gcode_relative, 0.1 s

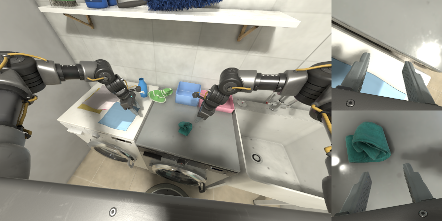R 536 -148 415, 11 21 -97, 93 -36 3, 49. L 555 222 422, 3 -34 -94, -100 -9 0, 50. Base. Head 5 50. Camera 127 7 946, 64 6 -77, 9 -100 0

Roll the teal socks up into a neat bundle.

T1 G91 G1 X-8.7 Y10.8 Z-0.9 A0.3 B0.5 C0.2 S49.2
